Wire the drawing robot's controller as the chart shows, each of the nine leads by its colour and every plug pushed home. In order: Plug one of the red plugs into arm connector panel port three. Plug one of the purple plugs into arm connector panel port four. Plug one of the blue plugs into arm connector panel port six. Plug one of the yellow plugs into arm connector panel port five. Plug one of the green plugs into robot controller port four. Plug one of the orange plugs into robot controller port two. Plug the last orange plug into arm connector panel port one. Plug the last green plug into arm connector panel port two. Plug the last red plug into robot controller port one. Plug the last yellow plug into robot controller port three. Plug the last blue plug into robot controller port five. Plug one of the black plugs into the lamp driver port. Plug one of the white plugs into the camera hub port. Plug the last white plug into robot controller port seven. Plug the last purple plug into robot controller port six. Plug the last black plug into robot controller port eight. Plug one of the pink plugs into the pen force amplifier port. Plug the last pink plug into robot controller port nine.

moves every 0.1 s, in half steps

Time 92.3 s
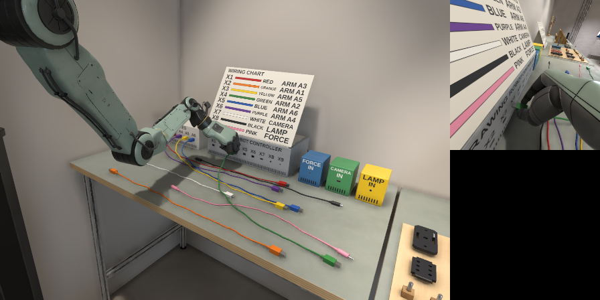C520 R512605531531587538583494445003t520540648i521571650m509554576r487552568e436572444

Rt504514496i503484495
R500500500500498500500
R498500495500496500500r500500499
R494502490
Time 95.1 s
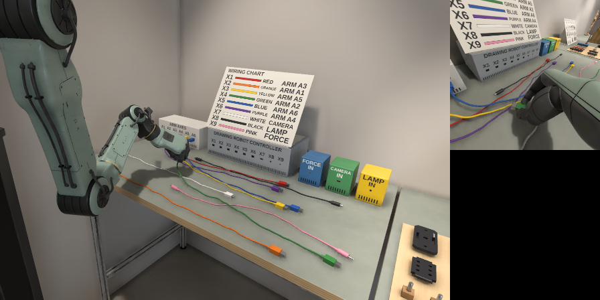C520 R457609513507587550599499487003t521540649i521571650m509554576r487552567e416590404

R468542502501490503500
R485538499501494503500t502512496i502487495
R494522499t502510497i502488496
Rt501506499i501493498m500501500
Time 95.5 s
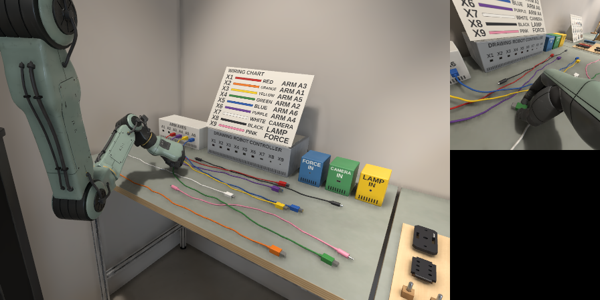C520 R454616513505586550600500491003t521540649i521570650m509554576r487552567e415591400

R500500500i501494498r500500501
Rm500500501
Rt501505499i501495499
Rt500502500i500498500m500499500
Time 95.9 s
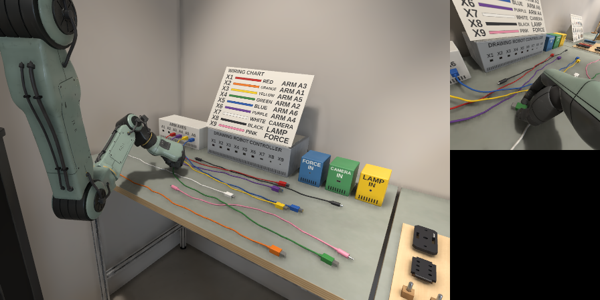C520 R454616513504586550600500491004t521539649i521571650m509554576r487552568e415591400

Rt500499500i500499500m500500499r500500499
Ri500500499
Rt500499499i500501499
hold
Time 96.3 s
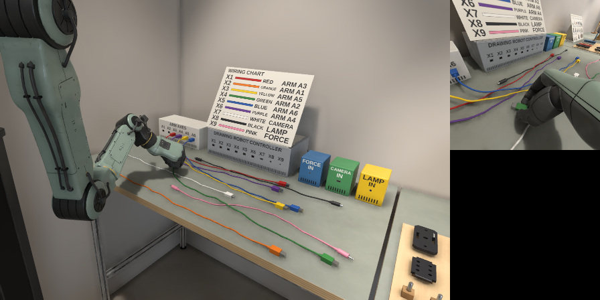C520 R454615513504586550600500491007t520537649i521573650m509554575r487552567e415591400

Rt500497500i499503500
Rt500494500i499507500m500499503r500499504
Ri499507500m500499509r500497507
Rt499497500m500499506r500497508
